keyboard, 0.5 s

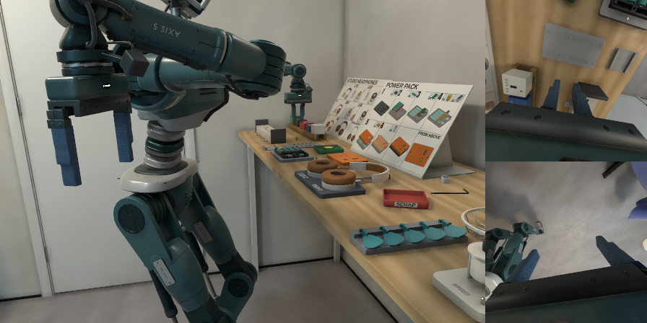R -202 124 515, 0 100 0, -27 0 -96, 110. L 233 243 1676, -1 100 0, -98 -1 -18, 24. Base. Camera 1200, -1 24 97, 100 4 0

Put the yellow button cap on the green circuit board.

L> d3 f43 w62
